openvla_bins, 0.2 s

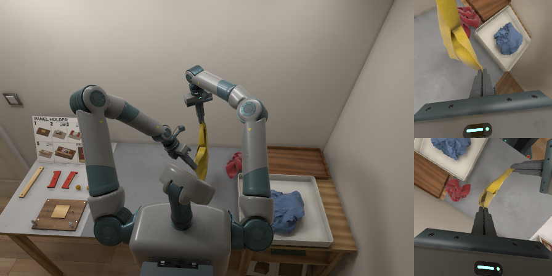R -29 -89 1367, 9 74 67, -93 29 -20, 2. L -64 138 1323, 52 61 60, 70 10 -71, 2. Base. Camera 1349, 2 -71 -70

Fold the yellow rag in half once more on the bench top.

132 129 135 130 135 139 0 133 127 112 120 104 129 0 128 128 128
